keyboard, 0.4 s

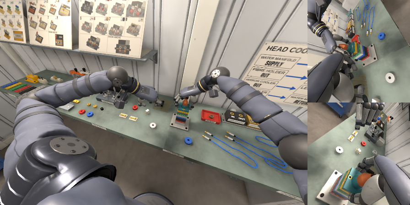R 167 395 409, 0 100 -1, -94 0 33, 55, tips 15 11 125, 24 81 125, 7 81 126, -10 43 56, -22 42 51. L -18 364 380, 4 95 31, -100 3 4, 25, tips 16 -19 107, 17 -74 107, 6 -44 74, -10 -40 66, -22 -39 59. Base. Head 33 42. Camera 536, 0 67 75, 100 0 0

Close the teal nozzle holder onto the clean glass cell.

R> d1 r12 s1 z25 thumb 1 -17 -1 index 0 16 0 middle 0 16 0 ring 0 -2 3 little -1 -2 5 L> x1
